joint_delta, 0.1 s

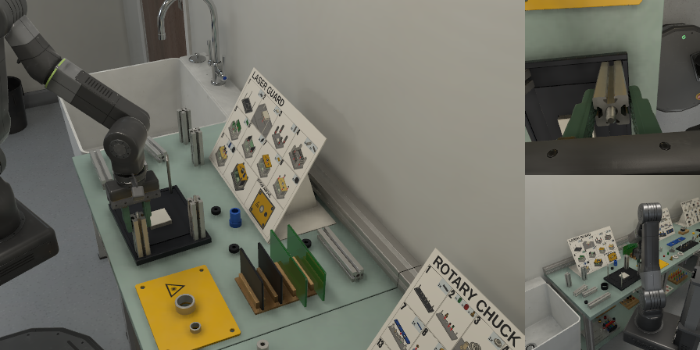R joints 55 28 97 0 54 56, 253 -387 984, 0 -1 -100, -94 35 0, 33. Torso joints 477. Base. Camera -377 -1413 1923, 59 58 -57, 70 -72 -1

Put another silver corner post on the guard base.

R499500502500499501517 B500500500
